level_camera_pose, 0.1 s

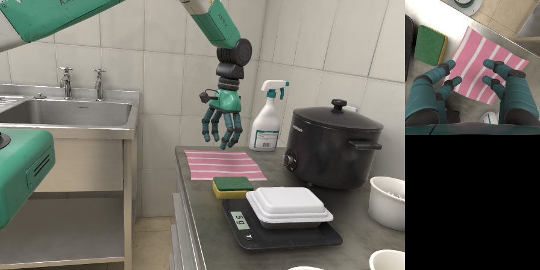R 70 253 743, -7 100 -6, -61 0 79, 51, tips 18 -39 147, 18 28 147, -18 27 147, -18 -30 147. Camera 357, 3 31 95, 100 -8 0
R517563436493600494439500579051t500500500i500500500m500500500r500500500

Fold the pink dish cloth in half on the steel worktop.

R510564448492599493431500572034t500512500i500494500m500494500r500506500
